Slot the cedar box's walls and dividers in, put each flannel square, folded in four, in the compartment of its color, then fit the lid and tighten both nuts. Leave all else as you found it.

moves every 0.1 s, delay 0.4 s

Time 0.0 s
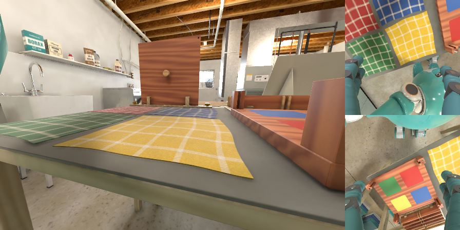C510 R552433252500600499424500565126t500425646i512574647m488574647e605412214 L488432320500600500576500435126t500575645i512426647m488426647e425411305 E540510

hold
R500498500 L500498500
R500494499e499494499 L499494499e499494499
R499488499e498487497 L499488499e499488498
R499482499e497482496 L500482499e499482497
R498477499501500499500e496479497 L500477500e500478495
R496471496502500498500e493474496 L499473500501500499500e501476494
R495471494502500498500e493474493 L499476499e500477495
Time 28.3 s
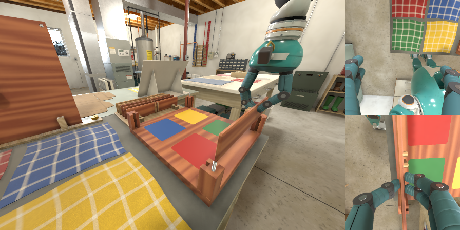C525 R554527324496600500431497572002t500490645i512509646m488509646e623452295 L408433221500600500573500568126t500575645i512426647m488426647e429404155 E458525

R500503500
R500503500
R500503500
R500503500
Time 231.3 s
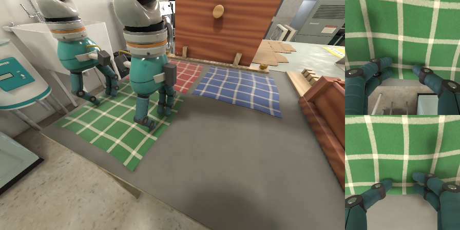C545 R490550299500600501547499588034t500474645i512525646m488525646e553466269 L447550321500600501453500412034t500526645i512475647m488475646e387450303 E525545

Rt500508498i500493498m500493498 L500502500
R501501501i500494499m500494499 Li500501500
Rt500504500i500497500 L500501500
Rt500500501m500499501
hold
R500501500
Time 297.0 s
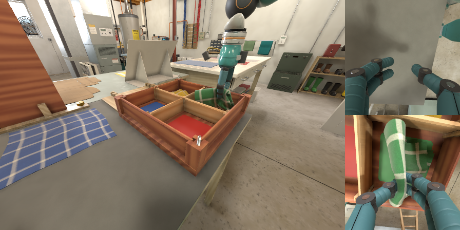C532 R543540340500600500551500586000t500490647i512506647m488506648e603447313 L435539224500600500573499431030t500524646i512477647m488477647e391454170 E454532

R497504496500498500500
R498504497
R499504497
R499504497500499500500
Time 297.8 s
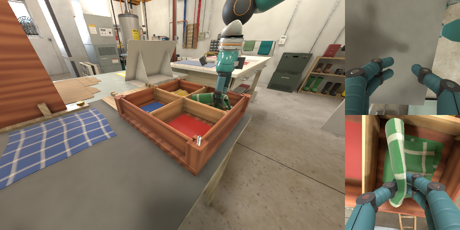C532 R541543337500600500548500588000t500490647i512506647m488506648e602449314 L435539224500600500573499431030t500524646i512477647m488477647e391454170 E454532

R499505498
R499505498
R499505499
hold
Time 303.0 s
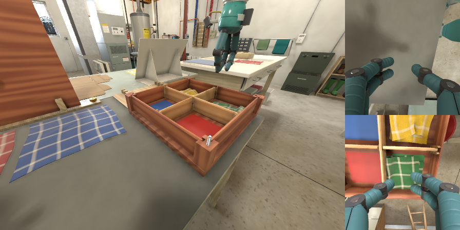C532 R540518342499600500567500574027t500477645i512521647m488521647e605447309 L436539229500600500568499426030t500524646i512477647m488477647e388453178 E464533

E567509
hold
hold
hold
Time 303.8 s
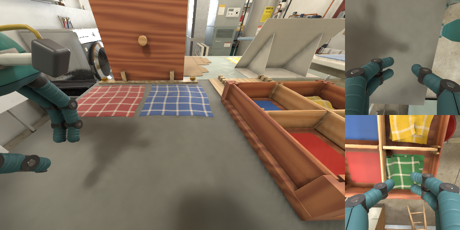C538 R609515291500600500599500510027t500477645i512521647m488521647e635444223 L456536277500600499501499400030t500524646i512477647m488477647e386451270 E500538

B506500500
B519500500
B530501500
B532501500
B522500500
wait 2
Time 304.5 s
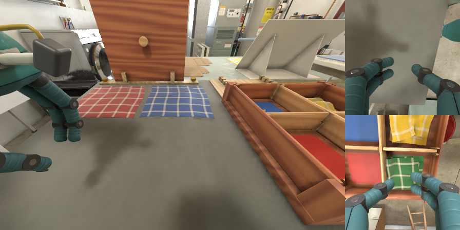C538 R610515294500600501600500510027t500477645i512521647m488521647e635444228 L457536280500600500501500400030t500524646i512477647m488477647e386451277 E500538

hold
hold
hold
hold
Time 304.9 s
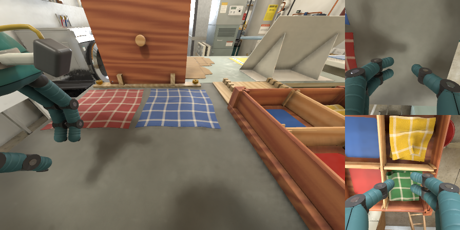C539 R609515285500600500600500509027t500477645i512521647m488521647e635443215 L456535271500600499500499400030t500524646i512477647m488477647e386450265 E500538

hold
hold
hold
hold
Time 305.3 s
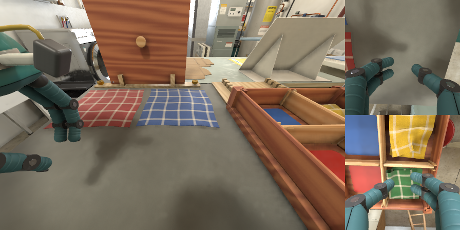C538 R607509290500600500599500511027t500477645i512521647m488521647e634438221 L454530274500600499502499400030t500524646i512477647m488477647e384444267 E500538

R489500505500496500500t500491500i500509500m500509500 L503499508t500508500i500492500m500492500
R477500511500491500500t500490500i500510500m500510500 L506498516
R467501518500486500500 L509499524500501500500
R460502523500482500500t500497500 L511499530i500497500
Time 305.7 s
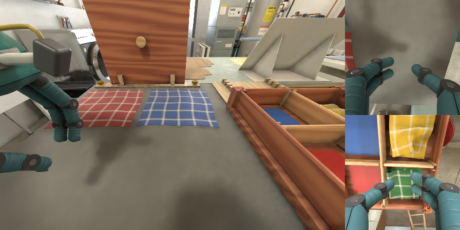C538 R607509290500600500599500511027t500477645i512521647m488521647e634438222 L454530274500600499502499400030t500524646i512477647m488477647e384444267 E500538

R456502524500481500500i500501500 L512498533500501500500
R455502524500481500500 L512498534
R456502523500482500500 L512497534500501500500
R456501523500482500500e478509540 L512497534e518499512
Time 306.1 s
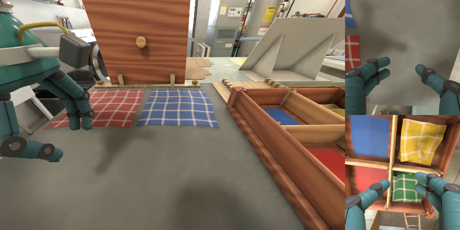C538 R596509296500600500596500527045t500468645i512530647m488530647e632442234 L457529282500600499501499400045t500532646i512470647m488470647e389445271 E500538

R456501523501481500500e475507539 L512498534501501500500
R455501523501481500500e473508537 L511499533
R457505522500481501500e471510535 L511501532
R460509523500481501500 L512502533501501500500
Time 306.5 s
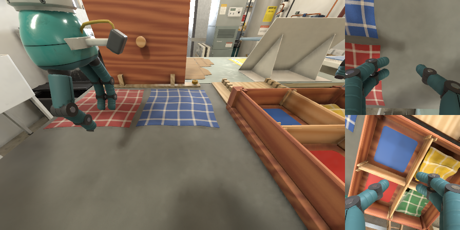C538 R577510306500600500585500553046t500468645i512531647m488531647e624448252 L463528297500600499500499400046t500532646i512469647m488469647e396446276 E500538

R465517522500481500500 L512505532
R468522522501481500500 L513507532500501500500
R469523522501481500500 L513509532
R470523522501481500500 L512509531
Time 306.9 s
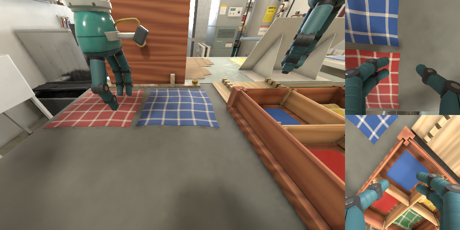C538 R557511316499600500566501575046t500468645i512531647m488531647e611452268 L468528312500600499499499400046t500532646i512469647m488469647e404448281 E500538

R470523522500481500500 L511510531501501500500
R471524522500482500500 L510513530
R474528521501483501500 L510519526
R480534519501485501500 L509524522
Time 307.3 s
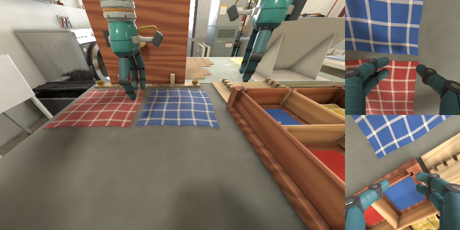C538 R543521326500600500541501591046t500468645i512531647m488531647e597459278 L474531326500600499498499400046t500532646i512469647m488469647e415453286 E500538

R487536514501489500500 L506526516502501500500
R492534510502493500500 L503525510
R495528506502496500500 L501520506
R497521504501497500500 L501515504
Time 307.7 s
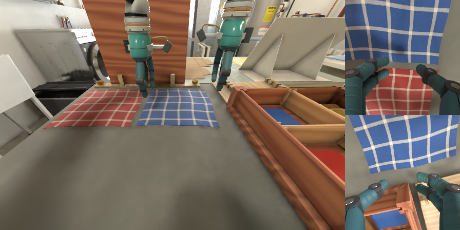C538 R531533336499600499515501599046t500468645i512531647m488531647e582467284 L478538338500600499497499400046t500532646i512469647m488469647e427461289 E500538

R499511502 L501507502
R499504501
hold
hold
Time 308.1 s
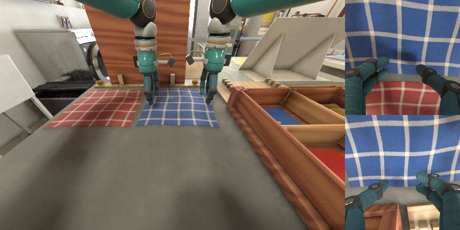C538 R528546340500600500505500600046t500468645i512531647m488531647e576473285 L479548342500600500496500400046t500532646i512469647m488469647e432467289 E500538

hold
R501501500 L500502500
R501504500501500500500 L500503500
R500506500 L500505500501500500500
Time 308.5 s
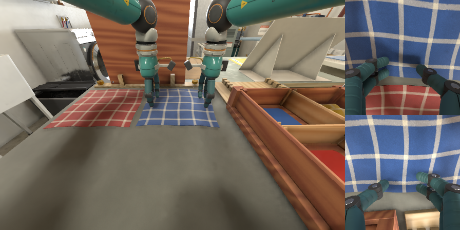C538 R528548340499600501504499600046t500468645i512531647m488531647e576474285 L480549343500600500496500400046t500532646i512469647m488469647e432467289 E500538

R500506500 L500505500
R500505500 L500504500
hold
R500503500
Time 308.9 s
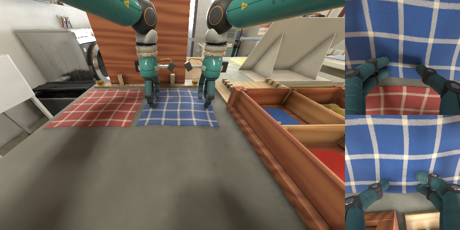C538 R528550340499600501504499600046t500468645i512531647m488531647e576474285 L480550343500600501496501400046t500532646i512469647m488469647e432468289 E500538

L500502500
hold
R500502500 L500501500
R500501500
Rt500499501
Rm500499500 L500500500t500499500
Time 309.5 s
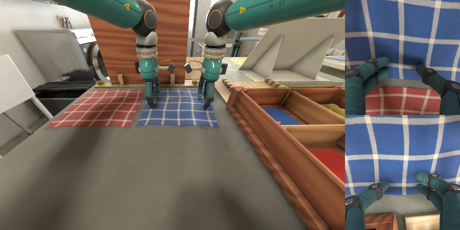C538 R528550340499600501504499600046t500468645i512531647m488531647e575475285 L480551343500600501496501400046t500532646i512469647m488469647e433469289 E500538

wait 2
Rt500508500i500492500m500492500 Lt500491500i500509500m500509500
R500501499t500505499i500497499m500497499 L500501500t500495499i500504499m500504499
R500501500t500515496i500490498m500490498 Lt500485496i500511497m500512497
Rt500523492i500483495m500483495 Lt500477491i500518494m500519494
Rt500523491i500482495m500482495 Lt500478491i500518495m500519495
Rt500496503i500500502m500501502 L500500500t500484494i500514496m500514496
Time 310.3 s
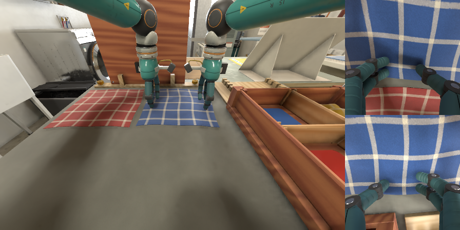C538 R528550340499600501504499600040t500470646i512528647m488527647e576475285 L480550343500600501496501400038t500528646i512473647m488472647e432468289 E500538

Rt500496504i500502502m500502502 Lt500492498i500509498m500509498
Rt500505500i500495500m500495500 Lt500495500i500507499m500507499
Rt500518492i500486495m500486495 Lt500494499i500507499m500507499
Rt500516492i500486495m500486495 Lt500493498i500507499m500508498
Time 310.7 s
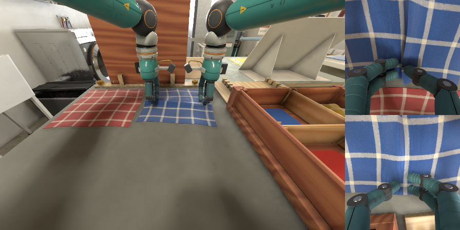C538 R528550340499600501504499600001t500493638i512511642m488511642e576475285 L480551343500600501496501400000t500505637i512490641m488490642e432468289 E500538

Rt500511495i500490496m500490496 Lt500493498i500507498m500507498
Rt500504500i500495499m500495499 Lt500496499i500505499m500505499
Rt500499502i500499501m500499501 Lt500499501i500502500m500502500
Rt500498502i500500501m500499501 Lt500501502i500501501m500501501
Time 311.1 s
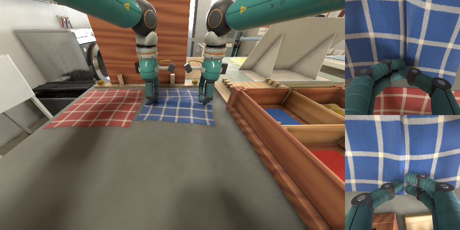C538 R528550340499600502504498600000t500498638i512507642m488507642e576475285 L480551343500600501496501400000t500501638i512496642m488496642e432468289 E500538

Rt500496503i500502502m500500501 Lt500503503i500499502m500499502
Rt500495504i500503502m500502502 Lt500505504i500498502m500498502
hold
Rt500496503 Lt500505503
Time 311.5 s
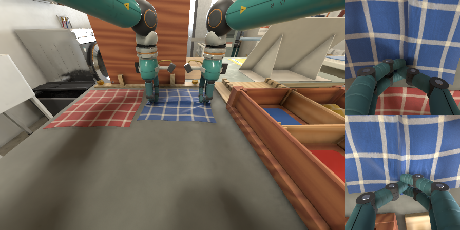C538 R528550340499600501504499600000t500499640i512505643m488506643e576475285 L480550343500600501496501400000t500500640i512497643m488496644e432468289 E500538

Ri500501501 Li500499501
Rt500498501i500501501m500501501 Lt500505503i500499501m500499501
R500499500t500494501i500506501m500506501 L499500500t500510503i500494501m500494501
R500498501t500484502i500515502m500515502 L499499500t500520504i500484501m500484502
R500496501t500477501i500521501m500521501 L500498500t500524503i500478501m500479501
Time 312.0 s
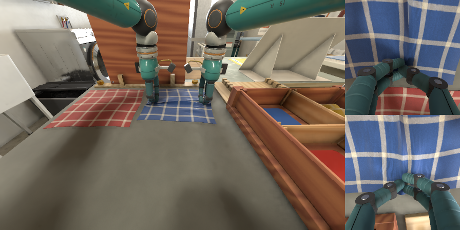C538 R528550340499600501504499600000t500494644i512508645m488507645e576475285 L480550343500600501496501400000t500502642i512495645m488495645e432468289 E500538

R500495501t500481500i500517500m500518500 L500496501t500521501i500480500m500480500
R500495502t500489500 L500495502i500488500m500487500
R500496503 L500496503
R499498504499499500500i500502500 L501498504
R500500505 L501500504
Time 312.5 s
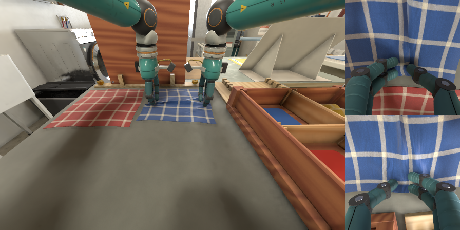C538 R528549340499600501504499600031t500475646i512524647m488524647e576474285 L480550343500600501496501400028t500523645i512478647m488479647e432468289 E500538

R500503504500500500500 L500502503
R500504503 L500504503
R500504501 L500504502
R500503500 L500503501
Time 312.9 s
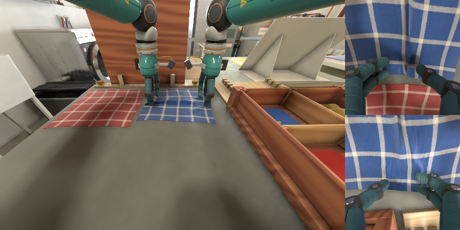C538 R528548342499600501503499600045t500468646i512530646m488531646e574474286 L480548344500600501496501400045t500532645i512470646m488469647e434467289 E500538

hold
hold
hold
R500502500 L500501500
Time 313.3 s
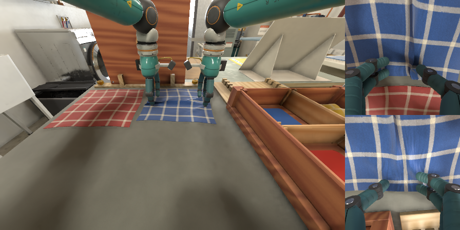C538 R528549343499600501504499600045t500468646i512530646m488531646e573474286 L480549345500600501496501400046t500532645i512470646m488469647e435469289 E500538

R500503500 L500503500
R500505500 L500505500
R500505500 L500505500
R500506500 L500506500
R500505500 L500505500
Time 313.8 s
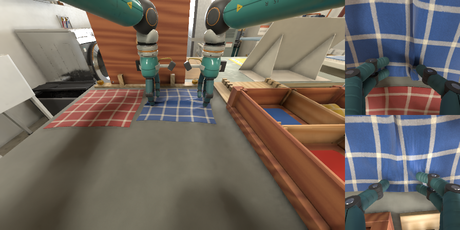C538 R528550343499600501504499600045t500468646i512530646m488531646e573475286 L480550345500600501496501400046t500532645i512470646m488469647e435469289 E500538

Li500499500
R500504500 L500504500
R500503500m500500501 L500503500t500500501
Rt500499501
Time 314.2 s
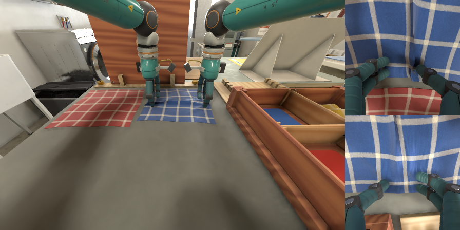C538 R528551343499600501504499600045t500468645i512530646m488531646e572475286 L480551346500600502496502400045t500532645i512470646m488469646e436470289 E500538

R500502500 L500502500
hold
hold
Rt500498500
L500502500
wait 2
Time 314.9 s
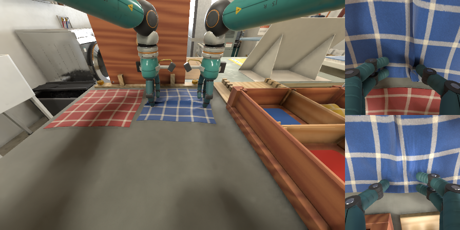C538 R528550343499600501504499600046t500468645i512531646m488531647e573475286 L480550345500600501496501400045t500532646i512469646m488469646e435469289 E500538

Rt500505500i500496500m500495500 Lt500495500i500505500m500505500
hold
Ri500496500m500495500 Lt500494500m500505500
R500503500t500505500i500496500m500495500 L500503501t500494500i500505500m500505500
Rt500505500i500496500m500495500 Lt500494500m500505500
Rt500505500i500496500m500494500 Lt500494500i500504500m500505500
R500504500t500506500i500496501m500494500 Lt500494499i500504500m500505500
Ri500496501m500494500 Lt500494499i500504500m500505500
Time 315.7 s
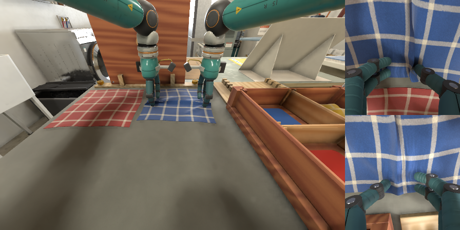C538 R528550343499600501504499600039t500471646i512527646m488527647e573475286 L480550345500600501496501400037t500528646i512474646m488473647e435469289 E500538

Rt500503500i500495500m500494500 Lt500494500i500504500m500505500
Rt500500499i500494500m500494500 Lt500495500i500504500m500505500
R500503500i500494500m500494500 L499504499t500495500i500504500m500505500
Ri500494500m500494500 Lt500495500i500504500m500506500
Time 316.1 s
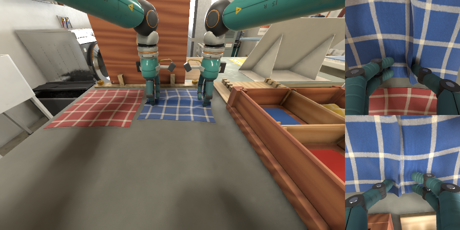C538 R528550343499600501504499600030t500475646i512522647m488523647e573475286 L480551346500600501496501400027t500522646i512479646m488478647e436469289 E500538

Ri500494499m500493499 L499503499t500495500i500504500
Ri500494499m500498499 Lt500495500i500504500m500501500
Ri500494500 Lt500495500i500504500
Ri500495500 Lt500495500i500504500
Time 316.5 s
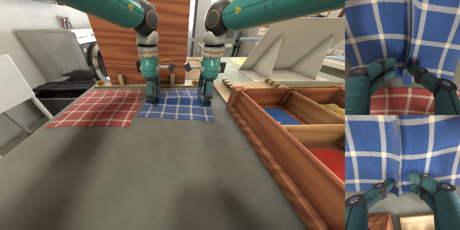C538 R528550343499600501504499600025t500476645i512516647m488518647e573475286 L480551346500600502496502400017t500516645i512483646m488481647e435469289 E500538

R500503499t500499501i500495500 Lt500495500i500505500
Ri500494500 Lt500494500i500505500
Lt500494500i500505500
Rt500499500i500494499 L500503500t500494500i500505500
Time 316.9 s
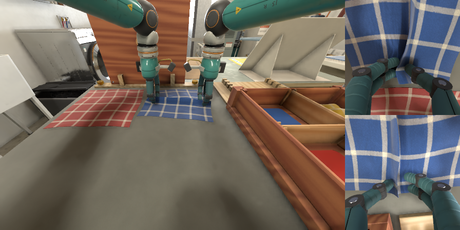C538 R528550343500600501504499600020t500476645i512510647m488517646e573475286 L480550346500600502496502400009t500511646i512488646m488481647e435469289 E500538

R500504499t500501500i500498499 Lt500494499i500506500
Rt500505499i500496498m500497499 Li500507500
Rt500508498i500495497m500494498 Lt500496498i500503498m500502499
Rt500510497i500494497m500493498 Lt500491496i500506497m500505499
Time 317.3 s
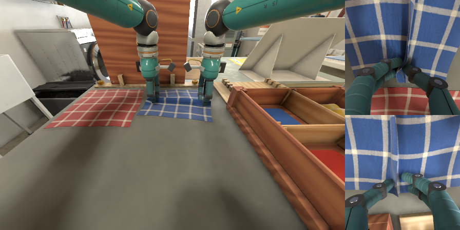C538 R528550343499600502504499600018t500476645i512505647m488516646e573475286 L480550345500600501496501400003t500507647i512492647m488481647e435469289 E500538

Ri500495498 Lt500488494i500509496m500507498
Rm500496499 Lt500486493i500511495m500508497
Rt500503499i500497499m500496499 Lt500486494m500507498
hold
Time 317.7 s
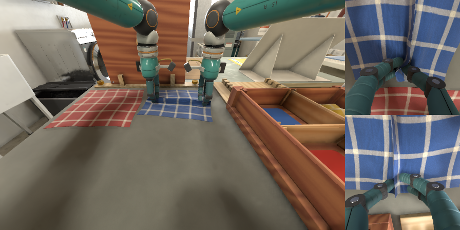C538 R528551343499600501504499600009t500480644i512500645m488513645e573475286 L480550345500600501496501400002t500506647i512493648m488482647e435469289 E500538

Rt500503500
Ri500496499
Rt500505499i500495499m500497500 Lt500485493i500513495m500506498
R500501501t500510496i500491496m500493498 L499503501t500481489i500516493m500510496
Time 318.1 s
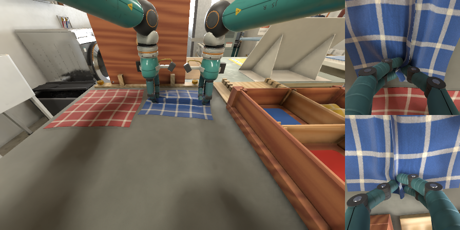C538 R528551343499600501504499600001t500485643i512498644m488508644e573475286 L480550345500600501496501400000t500505647i512493647m488486646e435469289 E500538

R501500501t500511495i500490495 L499502501t500480489i500517492
R501499500t500512496i500489495m500494498 L500501501m500510496
R500499500t500511496 L500500500
R500499501 L499500500
Rt500512495m500495498
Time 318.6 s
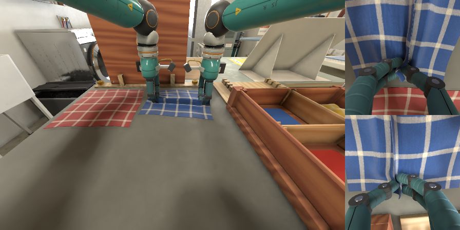C538 R528551343499600501504499600000t500487643i512498645m488503643e573475286 L480550345500600501496501400000t500505646i512492647m488487645e435469289 E500538

hold
hold
hold
Rm500494497 Lm500506498
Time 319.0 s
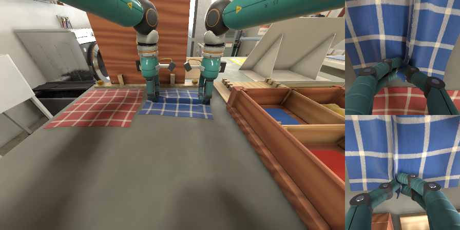C538 R528550343499600501504499600000t500487643i512498645m488503643e573475286 L480550345500600501496501400000t500505646i512492647m488489645e435469289 E500538

R501502499 L500502500
hold
hold
hold
R500497500 L499497499
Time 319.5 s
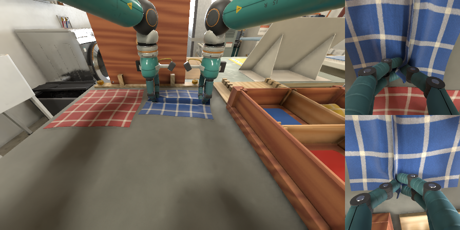C538 R528550343499600501504499600000t500488644i512499646m488503644e573475286 L480550345500600501496501400000t500504646i512492647m488490644e435469289 E500538

R500492499 L499493498499500500500
R500487499 L499487498
R500485499 L499484498
R500484499499500500500 L499483498
R501484499 L500483498499500500500
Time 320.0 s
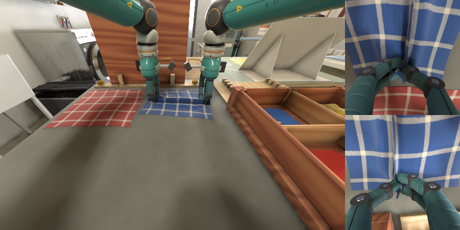C538 R528548343499600501504499600000t500488644i512499646m488503644e574474286 L480549345500600501496501400000t500504646i512492647m488490644e434468289 E500538

R501483499 L500483498
R501483499 L500482498499499501500
R500484498 L500483498
R500484497499499500500 L500484496
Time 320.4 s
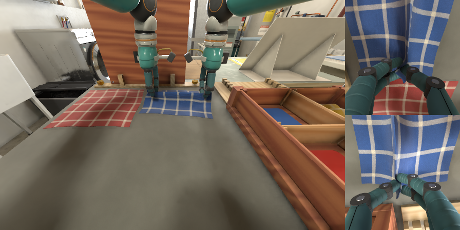C538 R528541342499600500504500600000t500488644i512499646m488503644e575470286 L480541344500600500496500400000t500504646i512492647m488491644e432463289 E500538

R501484496 L500484495499499500500
R500484496500499500500 L501483494
R500485496500498500500 L500484494500499500500
R500484496 L500485494500498500500
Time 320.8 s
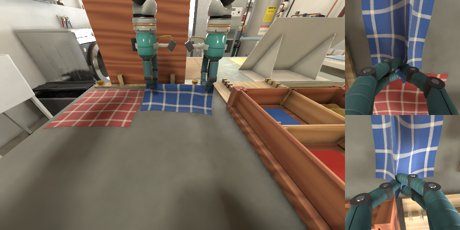C538 R528534341499600500503500600000t500488644i512499646m488503644e577466286 L480534343499600500497500400000t500504646i512492647m488491644e430459289 E500538

R499484495500499500500 L500485493
R499485495500498500500 L500486493500498500500
R500486496 L500487494
R501488497500499500500 L500488495
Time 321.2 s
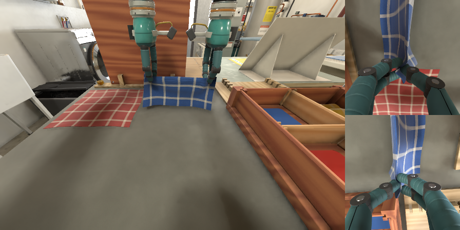C538 R528527340499600500501500600000t500488644i512499646m488503644e579462286 L480526340499600499499499400000t500504646i512492647m488491644e428454289 E500538

R501491497499499500500 L500491496499499500500
R500493497499499500500 L500494496
R500496499
hold
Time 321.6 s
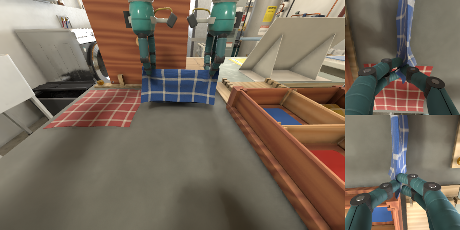C538 R528520338499600500499500600000t500488644i512499646m488503644e581459285 L480520338499600500501500400000t500504646i512492647m488490644e425450288 E500538

hold
hold
hold
L500500500
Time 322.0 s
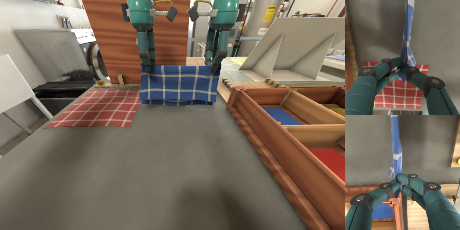C538 R528518337499600500498500600000t500488644i512499646m488503644e581458285 L480519337499600499502499400000t500504646i512492647m488490644e425449288 E500538

R500499500
hold
L500499501
hold
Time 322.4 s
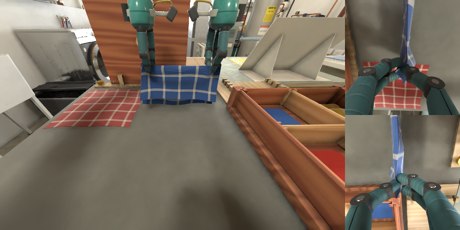C538 R528518337499600500498500600000t500488644i512499646m488503644e581458285 L480519337499600499502499400000t500504646i512492647m488490644e425449288 E500538

L500500500
hold
hold
L500500500
